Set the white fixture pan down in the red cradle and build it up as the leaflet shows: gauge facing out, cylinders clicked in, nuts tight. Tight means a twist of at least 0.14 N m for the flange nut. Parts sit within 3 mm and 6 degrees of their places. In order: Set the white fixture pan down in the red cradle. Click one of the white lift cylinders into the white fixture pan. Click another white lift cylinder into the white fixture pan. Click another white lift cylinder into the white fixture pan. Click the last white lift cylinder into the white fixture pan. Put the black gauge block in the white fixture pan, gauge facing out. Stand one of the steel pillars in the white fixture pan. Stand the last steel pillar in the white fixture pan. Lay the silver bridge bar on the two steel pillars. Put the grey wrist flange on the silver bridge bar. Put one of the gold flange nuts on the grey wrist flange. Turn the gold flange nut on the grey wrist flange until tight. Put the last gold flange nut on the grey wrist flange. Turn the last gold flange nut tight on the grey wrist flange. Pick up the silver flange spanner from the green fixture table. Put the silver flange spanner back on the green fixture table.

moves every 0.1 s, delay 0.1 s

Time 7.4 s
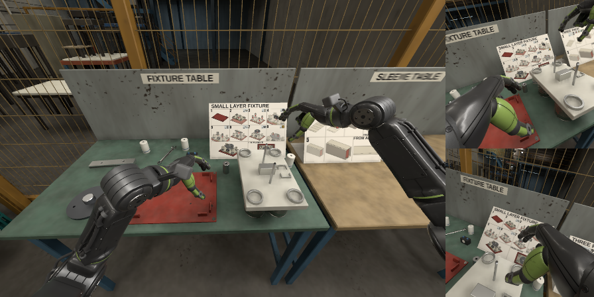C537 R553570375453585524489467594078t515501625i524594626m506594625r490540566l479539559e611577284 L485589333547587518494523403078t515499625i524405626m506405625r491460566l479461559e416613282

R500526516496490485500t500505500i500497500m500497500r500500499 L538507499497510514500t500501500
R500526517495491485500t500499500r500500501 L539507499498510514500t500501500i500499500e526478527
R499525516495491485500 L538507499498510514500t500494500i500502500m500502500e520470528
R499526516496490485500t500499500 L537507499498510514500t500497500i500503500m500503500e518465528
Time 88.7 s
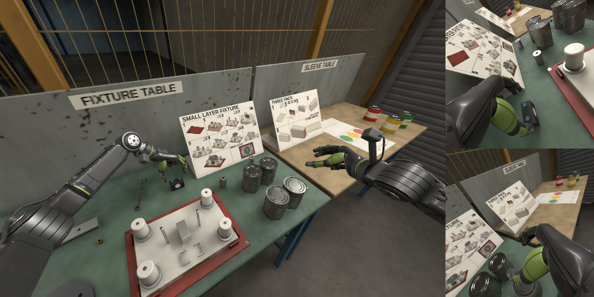C537 R573585354439557555567500574061t515509624i524585625m506584625r490540566l479539560e630571247 L446623374511599492417505444075t515498625i524409626m506408626r490460566l479461559e401585295

L491501510505511507500m500499500
L493500507504508505500
L495500503
hold
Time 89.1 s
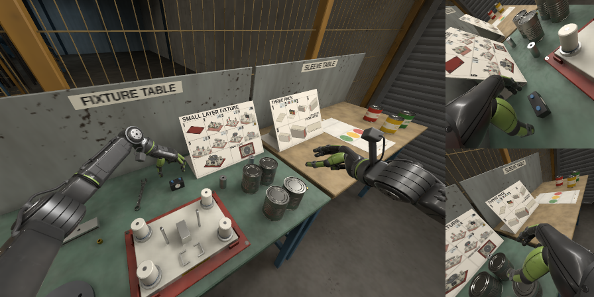C537 R573585354439557555567500574061t515509624i524585625m506584625r490540566l479539560e630571247 L442624379501600499409500458078t515499625i524407626m506407625r490460566l479461559e406581299

L499499499500500500500
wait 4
L500499499
hold
hold
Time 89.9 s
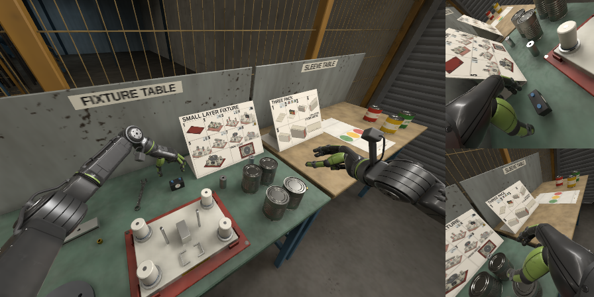C537 R573585354439557555567500574061t515509624i524585625m506584625r490540566l479539560e630571247 L442624380500600499409500459078t515499625i524407626m506407625r490460566l479461559e406581300

hold
L505508496501498500500
L510517493501496500500
L510521490501496500500
L507519490
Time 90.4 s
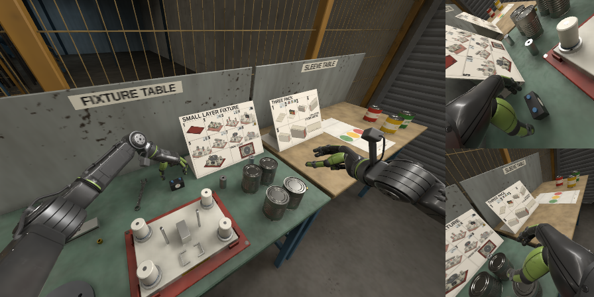C537 R573585354439557555567500574061t515509624i524585625m506584625r490540566l479539560e630571247 L445629378500600500410500456078t515499625i524407626m506407625r490460566l479461559e405584298

L505517491500499500500
L503515492e497505495
L501508494
L500501497
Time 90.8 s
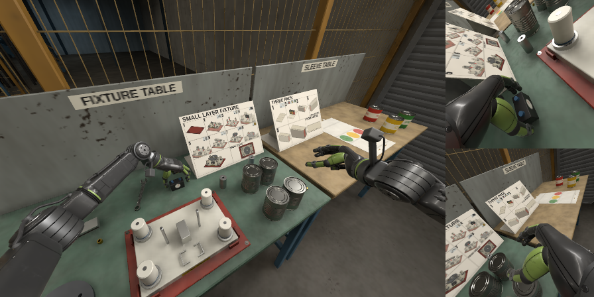C537 R573585354439557555567500574061t515509624i524585625m506584625r490540566l479539560e630571247 L447636375500600500411500454078t515499625i524407626m506407625r490460566l479461559e404588295

L500499499
Lt500496500i500503500m500505500
hold
Lt500496500i500503500m500505500
Lt500496500i500503500m500505500
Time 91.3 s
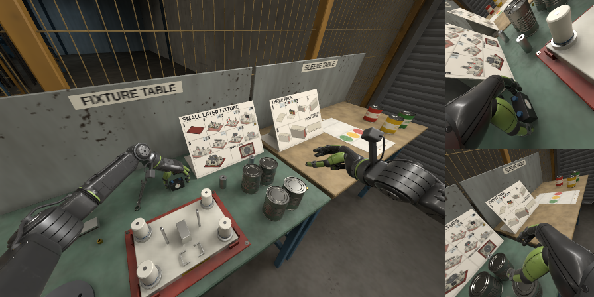C537 R573585354439557555567500574061t515509624i524585625m506584625r490540566l479539560e630571247 L447637374500600500411500454072t515497625i524409626m506411625r490460566l479461559e403588294

Li500503500m500505500
Lt500496500i500503500m500505500
Lt500496500i500504500m500505500
Lt500501500m500505500
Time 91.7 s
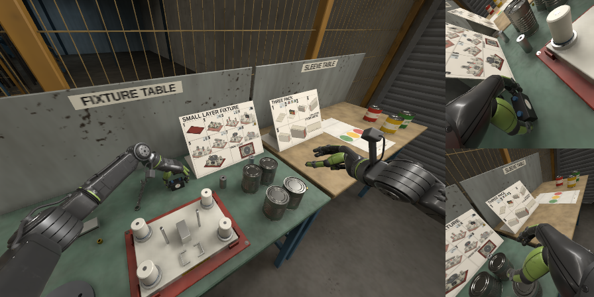C537 R573585354439557555567500574061t515509624i524585625m506584625r490540566l479539560e630571247 L447637374500600500411500454064t515493625i524412626m506416625r490460566l479461559e403588294

Li500504500m500505500
Li500504500m500500499
Li500504500m500499500
Li500504500
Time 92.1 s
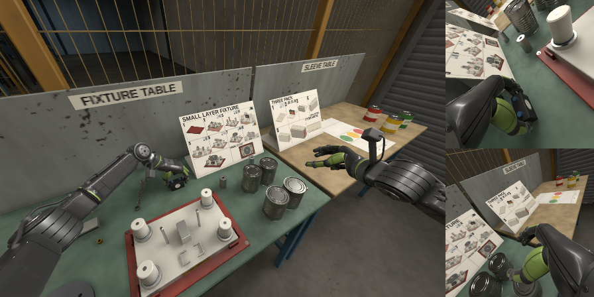C537 R573585354439557555567500574061t515509624i524585625m506584625r490540566l479539560e630571247 L447637374500600500411500454061t515494625i523417626m506420625r490460566l479461559e403588294

L499497499i500505500
L499492499i500505500
L499484499t500493500i500503499m500504499
L500477499t501475498i499510498m500512497r500499498l500499498
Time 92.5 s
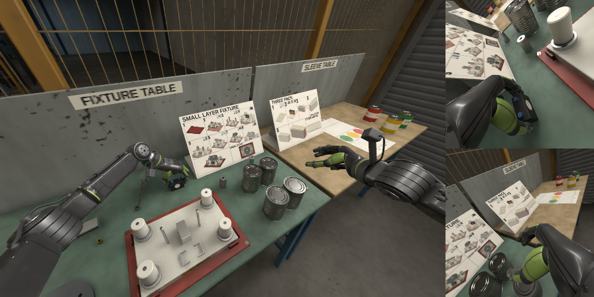C537 R573585354439557555567500574061t515509624i524585625m506584625r490540566l479539560e630571247 L447635374500600500411500454060t515495625i524422626m506419626r490460566l479461559e403588295

L500474499t503460492i498517496m500518495r500500497l500500497
L499475499t503457490i498521496m500519494r500500497l501500497
L499479499t503456488i498524494m499522493r500500497l501500498
L500488499m499523493r500500497l501499498
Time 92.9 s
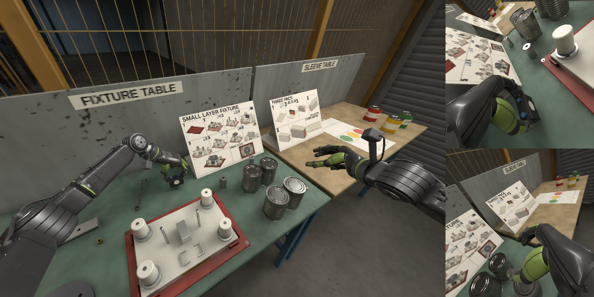C537 R573585354439557555567500574061t515509624i524585625m506584625r490540566l479539560e630571247 L447625374500600500411500454054t515490625i523422625m507421625r490460563l479461557e401584295

L500495499r500500497l500500498
Lr500500497l500500498
hold
L500500499r500499497l500499498
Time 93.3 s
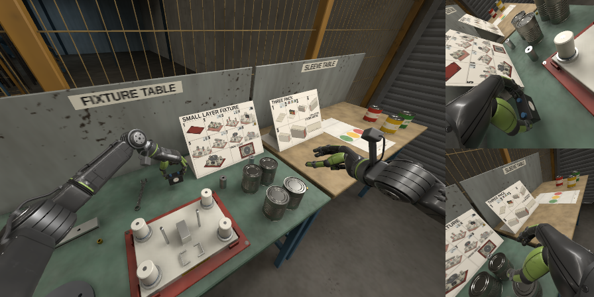C537 R573585354439557555567500574061t515509624i524585625m506584625r490540566l479539560e630571247 L447623374500600500411500454054t515491625i523422625m506422625r490460559l479460554e401583296

L500508499
L499517499
L499519499500499500500r499499499l500499499
L499517498
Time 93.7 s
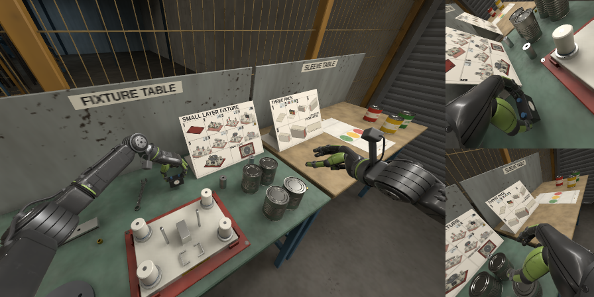C537 R573585354439557555567500574061t515509624i524585625m506584625r490540566l479539560e630571247 L447628375500600500411500454054t515491625i523422625m506422625r490459557l479459552e402585295

L500512498
L499508499t502466494i499518497m500517496r500499499
L499504499t500488499i500506499m500506499r501500500
Lt500501500i500499500m500499500
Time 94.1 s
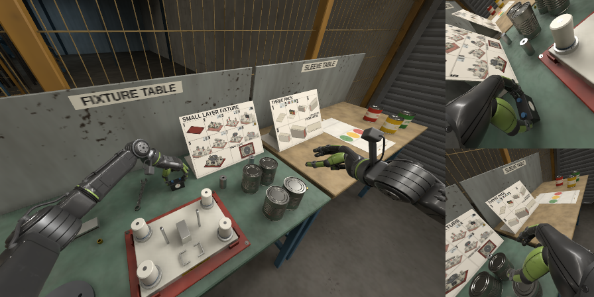C536 R573585354439557555567500574061t515509624i524585625m506584625r490540566l479539560e630571248 L447633375500600500411500454054t515491625i524422625m507422625r490458556l478459551e403588295

Lt500503500i499497500m500497500r500501500
Lt500504500i499495500m500495500
Lt500509499i500486500m500486500r499500503l500502504
Lt500506499i500489500m500489500r500501504l500501503
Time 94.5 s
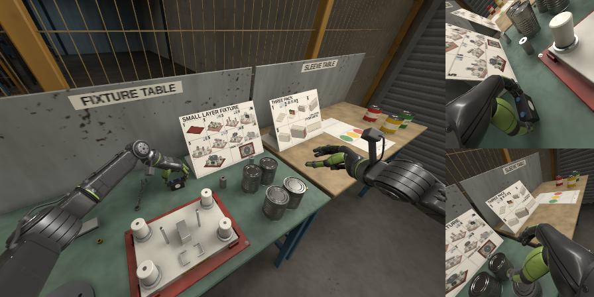C537 R573585354439557555567500574061t515509624i524585625m506584625r490540566l479539560e630571247 L447634374500600500411500453063t515495625i523418625m507417625r490459557l478459551e403588294

Lt500502500m500494500r500501507l500500504
Li500499500l501501504
Lt500498500r500500504l501501504
Lt500498500l501501503
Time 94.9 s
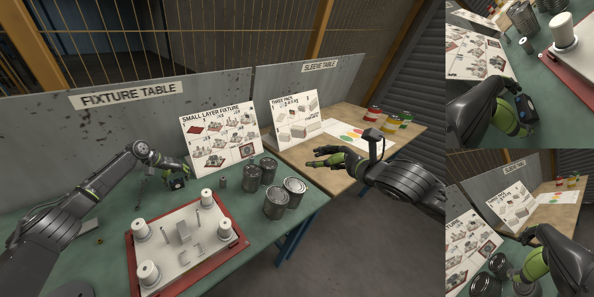C536 R573585354439557555567500574061t515509624i524585625m506584625r490540566l479539560e630571247 L447634374500600500412500453076t515499624i523408625m507408625r490460564l479460557e403588295

L499502499r500500502l500500502
L498505498
L498507498
L498506498
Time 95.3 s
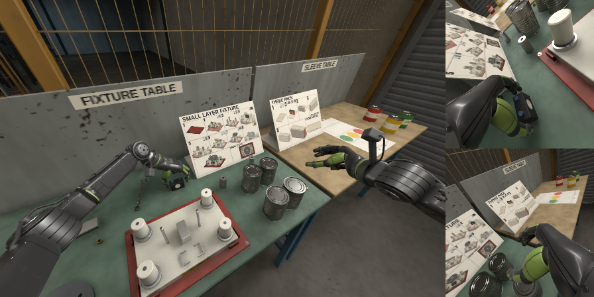C537 R573585354439557555567500574061t515509624i524585625m506584625r490540566l479539560e630571247 L447635374500600500412500453075t515498624i523408625m507408625r490460566l479461559e403588294

hold
hold
Lt500494500i500505500m500505500
hold
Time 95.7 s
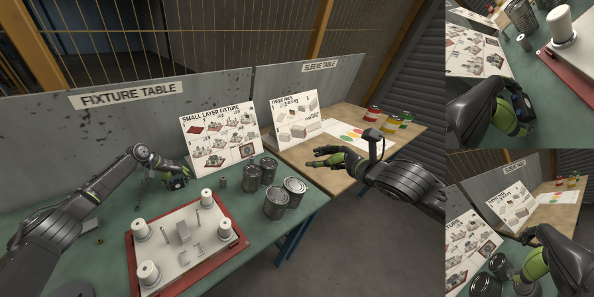C537 R573585354439557555567500574061t515509624i524585625m506584625r490540566l479539560e630571247 L447637374500600500412500453074t515498624i523408625m507409625r490460566l479461559e403589294

Lt500494500i500505500m500505500
Lt500495500i500505500m500505500
Lt500495500i500505500m500505500
Lt500495500i500505500m500505500
